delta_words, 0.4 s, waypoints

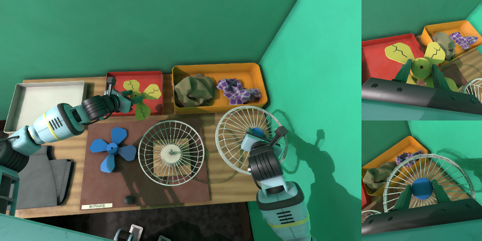R 296 680 217, 27 71 65, 92 0 -39, 50. L -176 763 414, 48 64 60, 83 -11 -55, 48. Base. Camera 1729, 3 93 37, 100 -3 0

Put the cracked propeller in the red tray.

R down 1 tipaway 0 close 11 L left 73 down 94 away 100 tipaway 2 ccw 27 tipleft 6 close 11
